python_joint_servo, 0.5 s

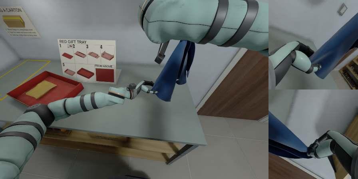R joints 116 41 -71 100 98 -144 76, 571 -102 1177, 39 -82 -43, 90 43 0, 0, tips 12 31 106, 18 41 105, 3 38 106. L joints 60 45 -58 108 28 -29 137, 539 -37 938, 0 -96 -26, -100 -2 8, 23, tips 13 -22 104, 18 -56 105, 4 -58 105. Torso joints 194. Base. Head 8 36. Camera 178 13 1313, 68 11 -73, 14 -99 -3
right.servo_j([2.021, 0.721, -1.244, 1.753, 1.706, -2.517, 1.332])
right.gripper.move(0.000)
right.move_thumb(0.012, 0.031, 0.106)
right.move_index(0.018, 0.041, 0.105)
right.move_middle(0.003, 0.038, 0.106)
left.servo_j([1.039, 0.792, -1.005, 1.891, 0.494, -0.499, 2.385])
left.gripper.move(0.023)
left.move_thumb(0.013, -0.022, 0.104)
left.move_index(0.018, -0.056, 0.105)
left.move_middle(0.004, -0.058, 0.105)
torso.move(0.194)
base.move(0.000, 0.000, 0.000)
head.move(0.138, 0.629)

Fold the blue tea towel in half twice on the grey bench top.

right.move_thumb(0.015, 0.053, 0.097)
right.move_index(0.016, 0.028, 0.099)
right.move_middle(0.004, 0.032, 0.102)
left.gripper.move(0.000)
left.move_thumb(0.014, -0.040, 0.100)
left.move_index(0.017, -0.045, 0.102)
left.move_middle(0.004, -0.051, 0.103)
